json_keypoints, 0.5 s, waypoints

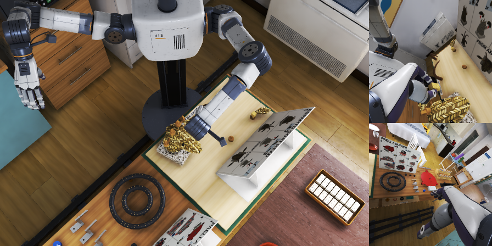R 416 -466 520, 0 0 -100, 100 0 0, 96, tips 15 -12 123, 21 106 124, 4 106 125, -13 107 122, -28 104 102. L 492 103 283, -14 -16 -98, 78 -62 -1, 4, tips 16 -32 124, 17 -58 126, 6 -45 63, -10 -43 56, -22 -42 51. Base. Camera 1119 -25 1636, -43 3 -90, 10 99 -1
{"right": {"points": [415.8, -466.2, 639.9, 357.8, -466.3, 519.9, 473.8, -466.2, 519.8], "thumb": [14.9, -12.0, 123.1], "index": [21.1, 105.6, 124.2], "middle": [4.0, 106.2, 125.3], "ring": [-12.5, 106.7, 121.6], "little": [-28.1, 104.4, 102.2]}, "left": {"points": [508.3, 122.3, 400.6, 501.4, 95.4, 283.2, 482.3, 110.6, 283.4], "thumb": [16.3, -32.1, 124.0], "index": [16.5, -57.8, 126.0], "middle": [6.3, -45.1, 63.0], "ring": [-10.5, -43.3, 55.6], "little": [-22.1, -42.0, 51.1]}, "base": [0.0, 0.0, 0.000]}

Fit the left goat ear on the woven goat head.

{"right": {"points": [415.7, -466.4, 639.9, 357.7, -466.4, 519.9, 473.7, -466.3, 519.9]}, "left": {"points": [509.1, 68.3, 408.0, 516.8, 40.3, 291.1, 496.9, 41.9, 291.2], "thumb": [19.4, -56.1, 115.0], "index": [20.5, -32.5, 114.2], "middle": [6.3, -44.5, 63.2], "ring": [-10.3, -42.8, 55.7], "little": [-21.5, -41.3, 51.2]}, "base": [-0.1, 0.1, 0.000]}
